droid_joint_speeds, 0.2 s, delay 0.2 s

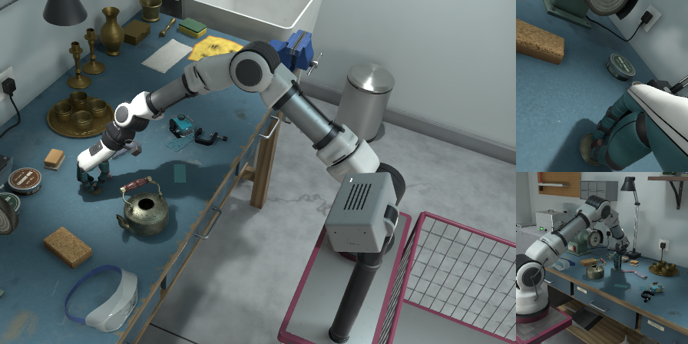R joints 7 54 17 81 34 23 -74, 1001 22 24, 0 0 -100, 71 71 0, 5, tips 15 37 124, 21 59 126, 4 54 125, -13 51 122. Camera 286 998 1242, 19 -70 -69, -92 -36 12

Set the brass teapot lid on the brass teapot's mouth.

[-0.05, -0.20, -0.08, 0.06, 0.00, 0.14, 0.06, 1.00, 0.000, 0.000, 0.000, 0.000, -0.005, 0.000, 0.000, 0.000, 0.000, 0.000, 0.000, 0.000]
